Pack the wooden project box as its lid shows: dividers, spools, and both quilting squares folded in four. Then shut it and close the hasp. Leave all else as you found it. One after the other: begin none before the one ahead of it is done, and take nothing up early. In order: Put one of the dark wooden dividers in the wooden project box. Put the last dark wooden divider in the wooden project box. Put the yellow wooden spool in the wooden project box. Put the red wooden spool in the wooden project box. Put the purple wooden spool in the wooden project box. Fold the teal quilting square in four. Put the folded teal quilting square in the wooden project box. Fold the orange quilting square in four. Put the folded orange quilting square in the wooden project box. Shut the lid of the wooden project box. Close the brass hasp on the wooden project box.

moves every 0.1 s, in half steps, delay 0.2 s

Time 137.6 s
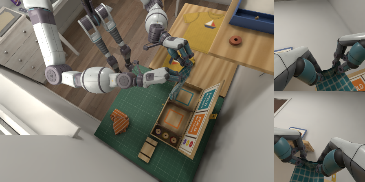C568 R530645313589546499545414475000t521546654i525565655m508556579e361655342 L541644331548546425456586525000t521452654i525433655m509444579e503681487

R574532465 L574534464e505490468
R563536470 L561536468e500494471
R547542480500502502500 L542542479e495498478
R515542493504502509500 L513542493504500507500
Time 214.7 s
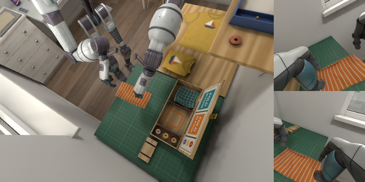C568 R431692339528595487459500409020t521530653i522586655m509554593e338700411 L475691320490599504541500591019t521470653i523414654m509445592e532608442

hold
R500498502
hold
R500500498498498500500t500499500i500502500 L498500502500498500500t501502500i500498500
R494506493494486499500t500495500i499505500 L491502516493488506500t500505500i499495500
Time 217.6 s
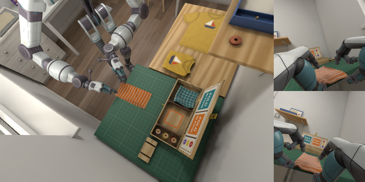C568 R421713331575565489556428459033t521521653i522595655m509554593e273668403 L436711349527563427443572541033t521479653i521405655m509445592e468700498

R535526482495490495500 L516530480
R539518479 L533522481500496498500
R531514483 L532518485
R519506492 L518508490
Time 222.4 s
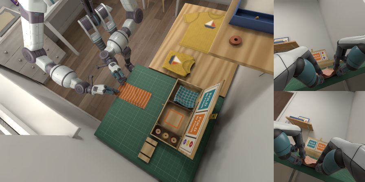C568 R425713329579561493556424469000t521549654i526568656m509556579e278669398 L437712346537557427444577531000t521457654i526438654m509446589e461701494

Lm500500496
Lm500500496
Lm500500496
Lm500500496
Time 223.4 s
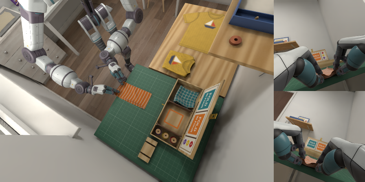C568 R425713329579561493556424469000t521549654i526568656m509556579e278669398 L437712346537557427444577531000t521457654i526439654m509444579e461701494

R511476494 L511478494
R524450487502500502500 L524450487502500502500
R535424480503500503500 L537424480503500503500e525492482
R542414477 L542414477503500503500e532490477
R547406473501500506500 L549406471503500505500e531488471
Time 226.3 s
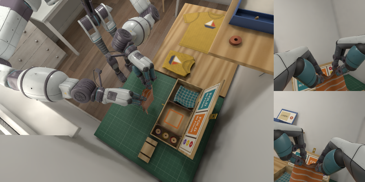C568 R482644291563578502572443460000t521549654i526568656m509556578e321596324 L494643308522573436429557541000t521457654i526438654m509444579e494673452

hold
hold
R500502500
hold
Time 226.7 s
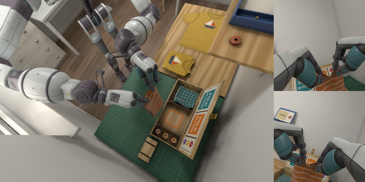C568 R483643290563578501571443460000t521549654i526568656m509556578e322595324 L495642307522573435429557540000t521457654i526438654m509444579e495672451

hold
L498502498
R500500498
hold
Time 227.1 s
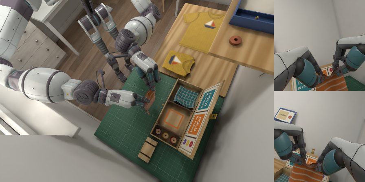C568 R484643290563578501571443460000t521549654i526568656m509556578e322595324 L495642307522573435429557540000t521457654i526438654m509444579e495672451

hold
hold
hold
hold
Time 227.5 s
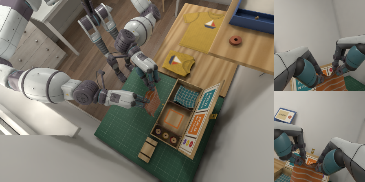C568 R484643289563578501571443460000t521549654i526568656m509556578e322595324 L495642307522573435429557540000t521457654i526438654m509444579e495672451

hold
hold
hold
hold
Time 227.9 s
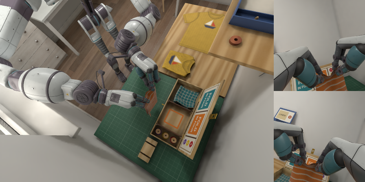C568 R484643289563578501571443460000t521549654i526568656m509556578e322595324 L495642307522573435429557540000t521457654i526438654m509444579e495672451

hold
hold
hold
hold
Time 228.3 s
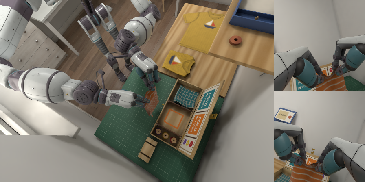C568 R484643289563578501571443460000t521549654i526568656m509556578e322595324 L495642307522573435429557540000t521457654i526438654m509444579e495672451

hold
hold
hold
hold
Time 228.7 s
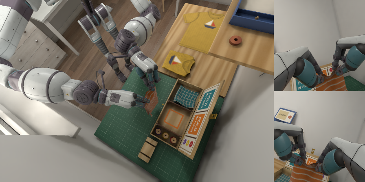C568 R484643289563578501571443460000t521549654i526568656m509556578e322595324 L495642307522573435429557540000t521457654i526438654m509444579e495672451

hold
hold
hold
hold
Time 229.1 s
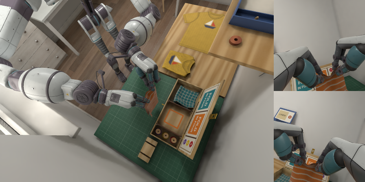C568 R484643289563578501571443460000t521549654i526568656m509556578e322595324 L495642307522573435429557540000t521457654i526438654m509444579e495672451

hold
hold
hold
hold
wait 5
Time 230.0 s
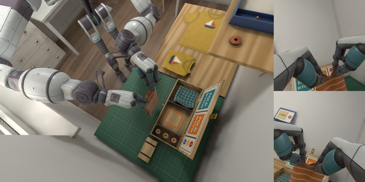C568 R484643289563578501571443460000t521549654i526568656m509556578e322595324 L495642307522573435429557540000t521457654i526438654m509444579e495672451

hold
hold
hold
hold
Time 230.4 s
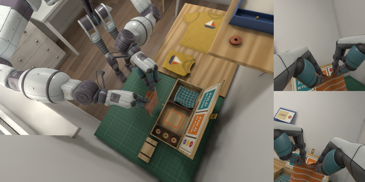C568 R484643289563578501571443460000t521549654i526568656m509556578e322595324 L495642307522573435429557540000t521457654i526438654m509444579e495672451

hold
hold
hold
hold
hold
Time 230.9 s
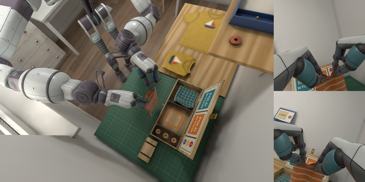C568 R484643289563578501571443460000t521549654i526568656m509556578e322595324 L495642307522573435429557540000t521457654i526438654m509444579e495672451

hold
hold
hold
hold
hold
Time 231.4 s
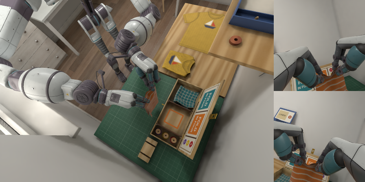C568 R484643289563578501571443460000t521549654i526568656m509556578e322595324 L495642307522573435429557540000t521457654i526438654m509444579e495672451

hold
hold
hold
hold
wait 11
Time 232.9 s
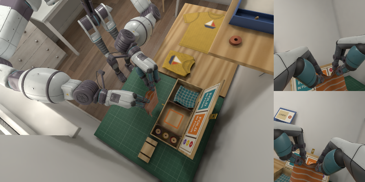C568 R484643289563578501571443460000t521549654i526568656m509556578e322595324 L495642307522573435429557540000t521457654i526438654m509444579e495672451

hold
hold
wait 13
R522492489 L524492487
R547486473 L549486473
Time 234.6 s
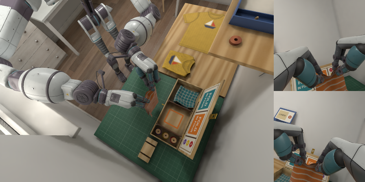C568 R484643289563578501571443460000t521549654i526568656m509556578e322595324 L495642307522573435429557540000t521457654i526438654m509444579e495672451

R575484459 L575482459e526464480
R590492452503500503500 L590492452503500503500e532458479
R592502451503500505500 L592502451503500505500e528462478
R584514453502502508500 L582518456504500507500e519470482
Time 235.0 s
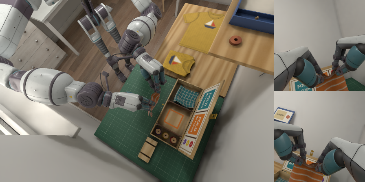C568 R494641283563578502571443460000t521549654i526568656m509556578e339586320 L506639300522573436429557541000t521457654i526438654m509444579e500666447

R575530457504502509500 L577530459504500507500e515474483
R574532455504502509500 L575530457502500508500e512472481
R574536455502502510500 L575534457504502509500
R575542459503502512500e635496528 L573540460504502509500
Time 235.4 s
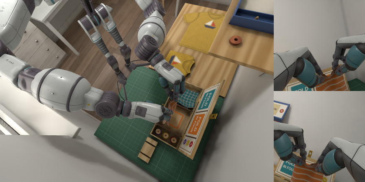C568 R512644274559580505574448458000t521549654i526568656m509556578e368571321 L523643291518576438426552542000t521457654i526438654m509444579e503659443

R562544466504502511500e610518527 L563542468504500509500
R542550477504502511500e583532523 L542548479504500509500
R507554494504502511500e535530509 L509550494504500511500
R478558511506502511500e495522497 L478554511506500511500
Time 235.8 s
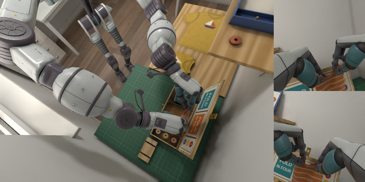C568 R526653266553584508578455456000t521549654i526568656m509556578e393572327 L537653283513580441423545544000t521457654i526438654m509444579e504654438

R454566524507502513500e469516488 L454562524507500513500
R449560527507502513500e462508486 L447560528507500513500
R449558527507500513500e467500491 L449560529509500514500
R447568530507500515500e480498494 L449564529509500514500
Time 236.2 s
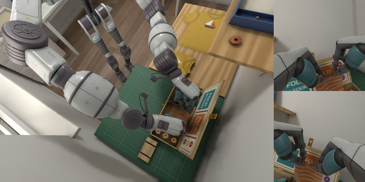C568 R520666268545588511581464454000t521549654i526568656m509556578e389576325 L532665286505583444419536546000t521457654i526438654m509444579e501660441

R451566529508500517500e489494496 L451564527509500514500
R458562523507500515500e500498500 L458564523509500514500
R487566505507500513500e530526506 L489566506507500513500
R523558485506500509500e556552514 L521560485504500509500
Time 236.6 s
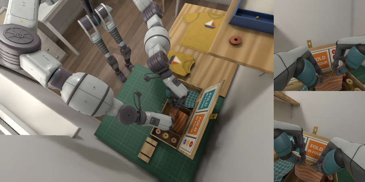C568 R509679275536592516584475452000t521549654i526568656m509556578e385576324 L521678292497586450416525548000t521457654i526438654m509444579e497667446

R546562476e566576521 L544560474503500503500
R554560474500500500500e556592523 L551560473
R549558473495500495500e542608526 L549558473497500495500
R544554474494500489500e535618529 L544554474494500489500
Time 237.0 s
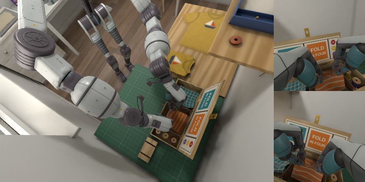C568 R514692272531593520585482451000t521549654i526568656m509556578e397591328 L525691289492588452415519549000t521457654i526438654m509444579e496665442

R532552479493502487500e530610532 L533550481493500487500
R523552485493502487500e528596533 L524550487494500489500
R518544488494502489500e524578534 L518542490494500491500
R513540493494502491500e523566532 L513538495494500493500
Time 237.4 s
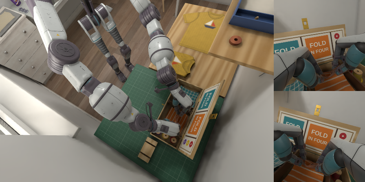C568 R522704267537591517584475452000t521549654i526568656m509556578e405613335 L534703284498586450416526548000t521457654i526438654m509444579e494664439

R505524497e514538519 L505522497
Re506514507
hold
hold
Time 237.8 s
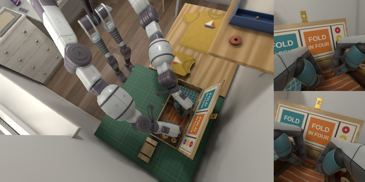C568 R525710266541590514583469453000t521549654i526568656m509556578e408621340 L536709283501585447417530548000t521457654i526438654m509444579e492664438

L500504502
hold
hold
L502498500
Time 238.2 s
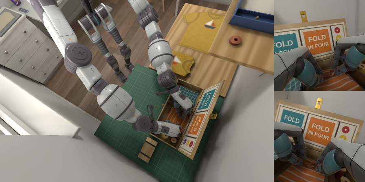C568 R524710266541590513582469453000t521549654i526568656m509556578e408621340 L536709283501585447417531548000t521457654i526438654m509444579e492664438

L502498500
hold
hold
hold
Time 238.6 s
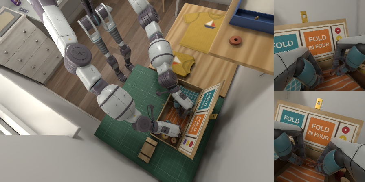C568 R524710266541590513582469452000t521549654i526568656m509556578e408621340 L536708283501585447417531547000t521457654i526438654m509444579e492664438

hold
hold
hold
hold
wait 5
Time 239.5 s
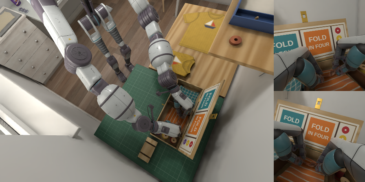C568 R524710266541590513582469452000t521549654i526568656m509556578e408621340 L537709283501585447417531547000t521457654i526438654m509444579e492664438

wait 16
Rt501514495i501485495m500500501 Lt502488496i502510496m500500501
R498500500t501505497i500494497m500499505 L498500500t501494498i500501499m500501505
Rt501494499i498510501m500501508 Lt500502499i498488501m500499508
R498498500t501489499i498515500m500499512 L498498502t500507500i497483501m500501511
R498498502t500487500i498512499m500499510 L498498502t501509500i498483500m500501510
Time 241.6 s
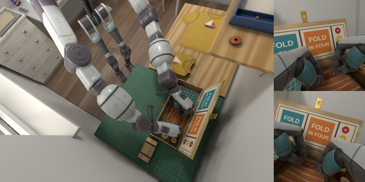C568 R524710265541590513582469452000t521548653i525569656m509555583e407621339 L536709283501585447417530548000t521456653i525435654m509445583e492664438

R498494502t500492500i500505498 L498496502t500505501i499491500m500501506
R498476502i500500499 L498474500i500498500
R500452500 L498450502
R495436503498500502500 L494436522502502498500
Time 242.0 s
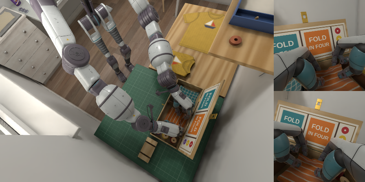C568 R524708266541590513582469452010t521536653i523580654m509554593e405618337 L536707284501585447417530547011t521464654i523420655m509446593e492664439

R487442517497500505500 L486444548502508498500e539516555
R481452525493502508500 L482456578503514497500e552526587
R482458529492502510500 L478462597503518497500e557526604
R482464530492502510500 L474466606505520497500e557520611
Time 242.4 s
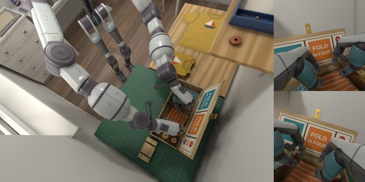C568 R522696268539591510583470452010t521536653i523580655m509554593e396602329 L533694292500585448421532552010t521463654i523421655m509446593e500667450

R480468531492502510500 L474468608505520497500e557510611
R478468529490502512500 L474468606506520499500e556500609
R480466529490502512500 L474468606506520499500e554490607
R480466531492504512500 L474468608506520499500e553482605
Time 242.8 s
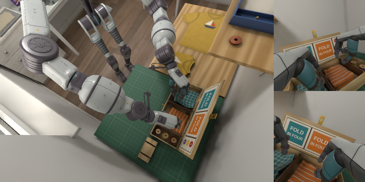C568 R517689275533594503584473453010t521536653i523580655m509554593e391585326 L528687315497587451429533563010t521463654i523421655m509446593e511671473

R480468531492504512500 L474468608506520499500
R480466531492502512500 L474470608506520499500
R480466529490502510500e507424515 L475466604505522497500
R480468529490504510500e500440510 L477468601505520497500
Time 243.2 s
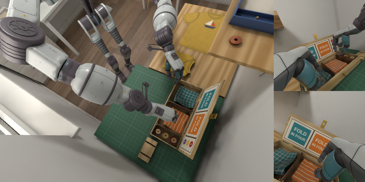C568 R513682281526597497584476452010t521536653i523580655m509554593e392568327 L522680338493589454439532572010t521463654i523421655m509446593e520667494

R481474527492504512500e498452509 L477470593506518499500
R486480519496502509500e500462508 L483478571504514501500
R492486512497500507500e502472508 L490486547504510501500
R497494505e505486505 L495496524502506502500
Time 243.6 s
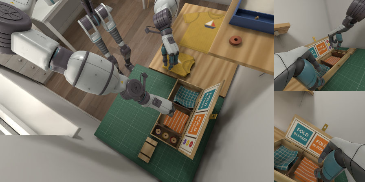C568 R509676286519598490585478451010t521536653i523580655m509554593e390558329 L517674357490590458449532580010t521463654i523421655m509446593e528660512

Re505494503
hold
hold
R500500502
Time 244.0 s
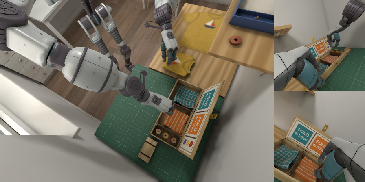C568 R508676287518598490585480452010t521536653i523580655m509554593e391556329 L517674360488590459451531582010t521463654i523421655m509446593e529658515

hold
R500498502
R502498502 L498500500
hold
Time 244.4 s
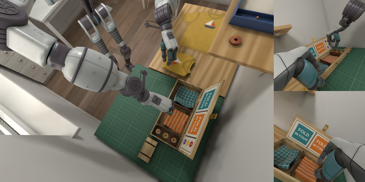C568 R508675287518598490585480452010t522536653i523580655m509554593e391556329 L517674360488590459451531582010t521463654i523421655m509446593e529658515

hold
hold
R509476496497500495500t500497500i500503500
R520452489494500489500i500504500e464516483
R529428483493500485500e448528477
